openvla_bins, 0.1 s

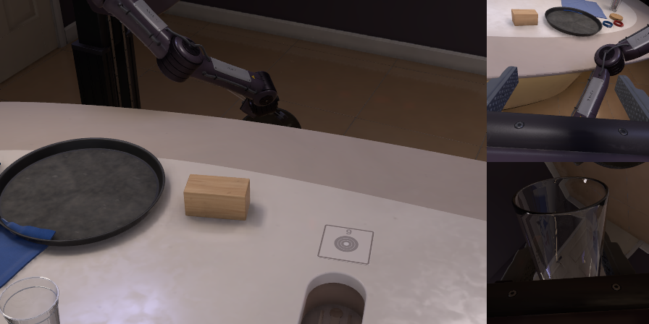R 26 -213 2212, -15 -22 96, -53 84 11, 62. L 170 -490 1772, -59 67 -45, -80 -41 43, 110. Camera 1830, -2 -82 -57

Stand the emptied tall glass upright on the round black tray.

128 122 109 130 134 123 121 128 128 128 128 128 128 255
